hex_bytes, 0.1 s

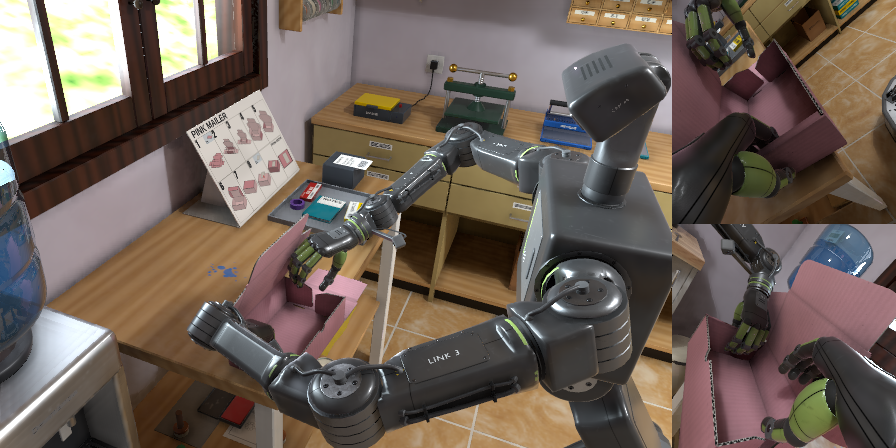R -16 716 936, -42 86 -30, -70 -51 -49, 55, tips 16 12 124, 21 82 126, 4 82 125, -12 83 122, -27 85 109. L -110 792 759, 1 100 3, -40 3 -92, 5, tips 15 -44 124, 21 -63 125, 4 -64 124, -13 -65 121, -27 -68 109. Base. Camera 1644, 3 52 86, 100 -5 0

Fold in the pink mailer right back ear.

8227497857908557846E48008008008008008008008008008008008008008008007FE7FC7FB802803827FFF800800800800800800800800800800800800800800800800800800
